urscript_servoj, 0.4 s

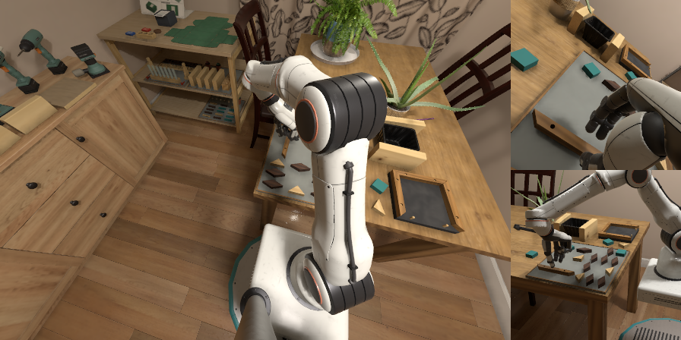R joints -33 30 87 -64 104 100, 578 187 77, 0 -2 -100, -2 -100 2, 31, tips 21 40 177, 34 92 178, 9 93 178, -14 57 93, -30 56 85. Torso joints 377. Base. Camera 8 176 668, 50 14 -85, 27 -96 0
servoj([-0.5766, 0.5275, 1.5264, -1.1087, 1.8229, 1.7415])
rq_move(197)
set_thumb([0.021, 0.040, 0.177])
set_index([0.034, 0.092, 0.178])
set_middle([0.009, 0.093, 0.178])
set_ring([-0.014, 0.057, 0.093])
set_little([-0.030, 0.056, 0.085])
set_torso([0.377])
set_base([0.000, 0.000, 0.0000])

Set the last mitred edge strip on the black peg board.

servoj([-0.5821, 0.5424, 1.5119, -1.0933, 1.8120, 1.7488])
set_middle([0.009, 0.092, 0.178])
set_ring([-0.014, 0.056, 0.093])
